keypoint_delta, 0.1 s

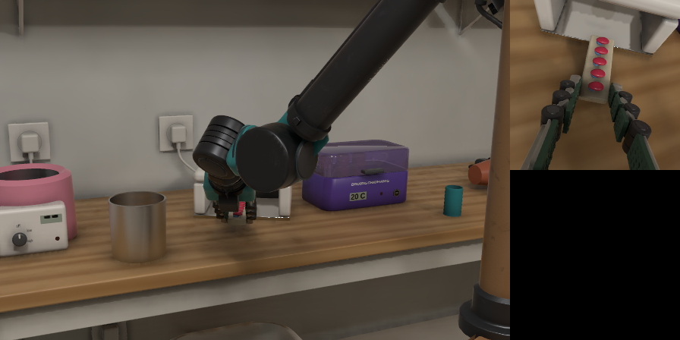R -32 343 1121, 6 65 76, 100 0 -8, 35. Camera 389, 0 22 97, 100 -1 0

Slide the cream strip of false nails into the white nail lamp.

R500504528508500500496499501
